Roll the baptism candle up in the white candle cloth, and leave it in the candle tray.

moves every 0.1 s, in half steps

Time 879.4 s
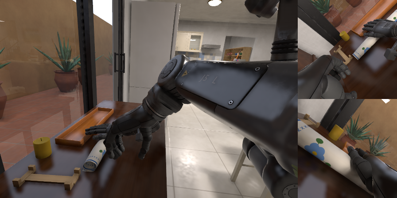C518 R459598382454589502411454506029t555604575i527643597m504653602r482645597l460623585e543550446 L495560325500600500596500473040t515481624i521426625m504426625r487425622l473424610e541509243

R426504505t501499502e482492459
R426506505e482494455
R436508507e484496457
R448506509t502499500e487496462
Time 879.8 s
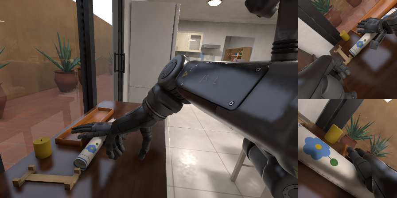C518 R445598382455589502411455506030t555603576i527643597m504653602r482645597l460623585e540547438 L495560325500600500596500473040t515481624i521426625m504426625r487425622l473424610e541509243

R469504506t502499499 L490500511
R490502502t501500499 L474504523
R502486500t500501499 L450514539
R506464501t500501499 L429520554
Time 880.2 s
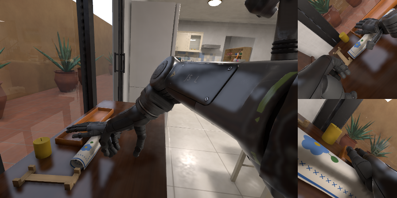C518 R441598383455589503411455506030t557603575i527643597m504653602r482645597l460623585e539547435 L489561329500600500596500473040t515481624i521426625m504426625r487425622l473424610e536509247

R508436511503498496500t499501499 L416526564
R518418529502494486500e495440550 L411528566e432500575
R530418555502488472500e500422571 L411528566500498502500e438502578
R539432579502482458500 L409526565e441508582
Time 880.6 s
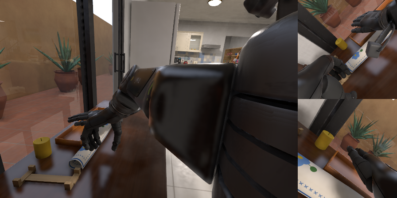C518 R444585388463593502407463502029t556604574i527643597m504654602r482645597l460623585e538536444 L472567342501600499596499473040t515481624i521426625m504426625r487425622l473424610e523509262

R541442589503478452500 L414526564e447514583
R542446585503478454500 L421522559e456516578
R537456566502482462500 L436518547e468512564
R528468545500488472500 L455510532502498502500
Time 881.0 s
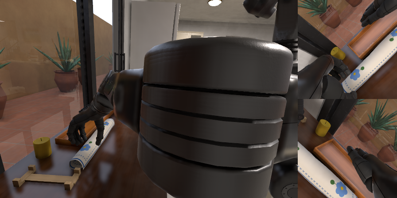C518 R452575404492600501401492488029t556604574i527643597m504654602r482645597l460623585e542523457 L456572354501600499596499473040t515481624i521426625m504426625r487425622l473424610e514511277

R517482525500492484500 L475506517
hold
R504496503500500498500
L502496500
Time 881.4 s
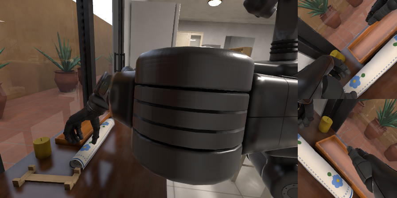C518 R455573407499600501401499485029t556604574i527643597m504654602r482645597l460623585e542521458 L452573356500600500597500474040t515481624i521426625m504426625r487425622l473424610e513512280

hold
hold
Rt514488507i499494507m500496504r500497503
Rt523462524i499485515m501484513r501470520l501489509 L502498500
Rt510432541i498470523m502467520r505419515l507453519
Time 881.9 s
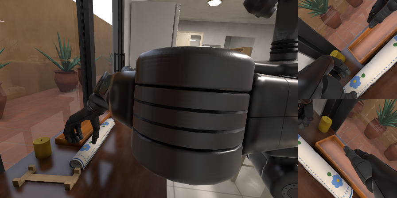C518 R455573408499600501401499485035t568593581i526638604m504648607r482638604l461621587e542521458 L452573356500600500597500474040t515481624i521426625m504426625r487425622l473424610e513512280

Rt471411544i498469520m502463518r507402476l516423497
Rt441417528m501469510r507428448l517430469
R502498500i499489505m500483504r503473453l519464460
Rt470473498l509494475
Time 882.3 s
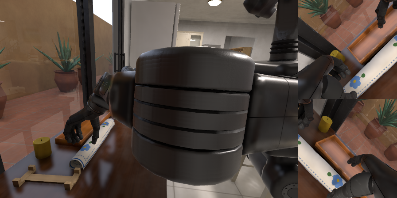C518 R455573407499600501401499485096t527497626i524607623m506608625r490540571l478539571e542521458 L452573356500600500597500474040t515481624i521426625m504426625r487425622l473424610e513512280

Rl500500490
Rt495497499r500500499
Rl500500498
Rt498500500l501500498 Lt500505501i500493502m500496501r500504499
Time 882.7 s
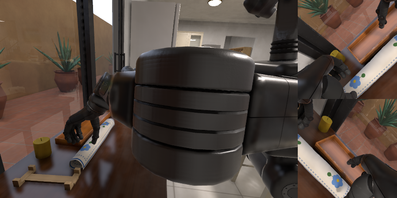C518 R455573407499600501401499485096t515488623i524606624m506606625r490540566l478539561e542521458 L452573356500600500597500474040t515481624i521426625m504426625r487425622l473424610e513512280

Lt500516502i501482502m501487502r501520489l502511498
Lt500526500i502477501m502476501r502534469l504528486
Lt500526497i502479498m502473499r502528455l506537465
Lt500517497i502485497m502480498r502515461l504525456
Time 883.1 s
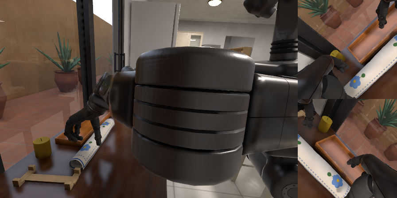C518 R455573407499600501401499485096t515488623i524606624m506606625r490540566l479539560e542521458 L452573356500600500597500474087t515505625i523402627m505404627r489458592l477452595e513512280

Ll501508467
Ll500501486
Lr500500494l501500495
R496498501t500504501i500493501m500495500 L496498501t500496501i500505501m500505500r500499495l501500497
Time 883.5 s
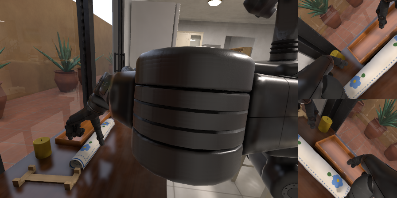C518 R455573407499600501401499485096t515488623i524606624m506606625r490540566l479539560e542521458 L452573356500600500597500474096t515512623i524394624m507394625r490460570l479462563e513512280

R481500503t500510501i500487501m500490500 L481498503t500490501i500511501m500511500
R465506503t500511501i500486501m500488500 L465502505t500485501i500512500m500513500
R451512503t500512500i500489500m500488500 L453510505t500486500m500512500l500500499
R451518503t500512500i500496500m500488500 L451518503t500488500i500508499m500512500
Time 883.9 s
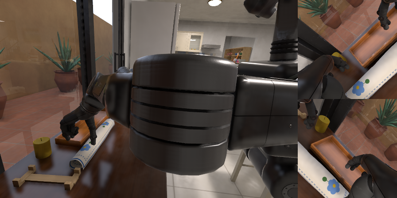C518 R448574408499600501401500485077t515500624i524590626m506594625r490540566l479539560e539523452 L446574356500600499597500474076t515498624i524408625m506407625r490460566l479461560e511513284

R461526502t500506500i500496500m500495500 L461524502t500494500m500505500
R477528503t500505500i500496500m500495500 L477524503t500496500i500506500m500505500
R492522503t500506500i500497500r500500499 L492520503t500494500m500501500
R506514501t500501500i500500499m500499500r500500499 L504510501t500499500
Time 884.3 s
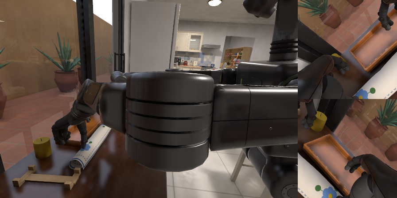C518 R442580409500600501401500485063t515508624i524586626m506586625r490540566l479539559e537526446 L440579357500600500597500474062t515491624i524414625m506414625r490460566l479461560e510517288

R518506499t500504500i500498500m500498500 L518504499m500501500
R527502498t500498500i500499500m500499500r500500501 L527500498t500503500e504494488
R533502499 L531502498e504492486
R533504499 L531502498
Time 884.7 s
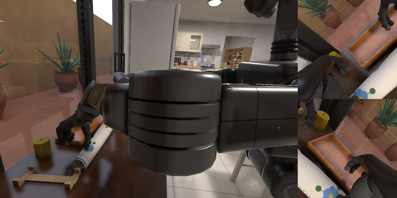C518 R446580408499600501401499485061t514509624i524585625m506585625r490540566l479539559e539526450 L444580357500600500597500474062t515491624i524415625m506415625r490460566l479461560e511516285

R532504501 L531502498
R530500500t501500500 L526498500
R524494500 L520490499
R520486499 L520480501
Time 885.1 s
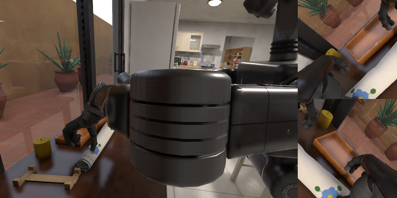C518 R451580408499600501401499485062t515508624i524585625m506585625r490540566l479539559e541526455 L449580356500600500597500474062t515492624i524415625m506415625r490460566l479461560e511516283

R527480498e508484517 L526476500
R531480498 L531478498t500499500
R528486500 L527484498
R518492501 L518492501
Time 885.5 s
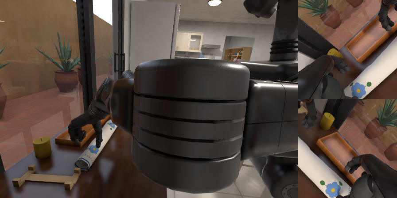C518 R456577407499600501401499485062t515508624i524585625m506585625r490540566l479539559e543524459 L454576356500600500597500474062t515492624i524415625m506415625r490460566l479461560e513514280

hold
hold
hold
L504496501
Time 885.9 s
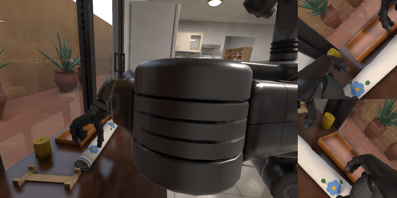C518 R457577407499600501401499485062t515508624i524585625m506585625r490540566l479539559e543524459 L454576356500600500597500474062t515491624i524415625m506415625r490460566l479461560e513514279

hold
hold
hold
R504498499
hold
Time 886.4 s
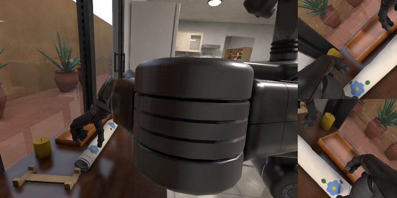C518 R457577407499600501401499485062t515508624i524585625m506585625r490540566l479539559e543524459 L455576356500600500597500474062t515491624i524415625m506415625r490460566l479461560e513514279

L502498500
hold
hold
R502514500 L502516500
R504532503 L502536500500502500500
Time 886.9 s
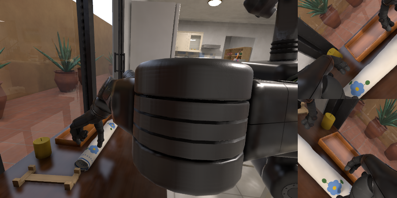C518 R457578407499600501401499485062t515508624i524585625m506585625r490540566l479539559e543524459 L455577356500600500597500474062t515491624i524415625m506415625r490460566l479461560e513514279

R504546501 L502548500
R504546503 L502546500e497520508
R504542501 L502538500
R502532500 L502530498
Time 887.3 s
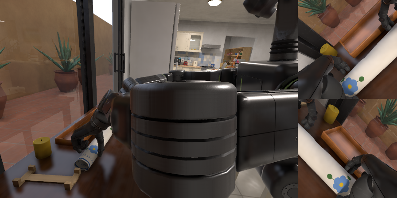C518 R457587408499600501401499485062t515508624i524585625m506585625r490540566l479539559e544529459 L455587356500600500596500473062t515491624i524415625m506415625r490460566l479461560e512518280

R502518500 L504516501
hold
L502498500
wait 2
Rm501501500
Rt500504500i500497500m500498500 Lt500497500i500504500m500503500
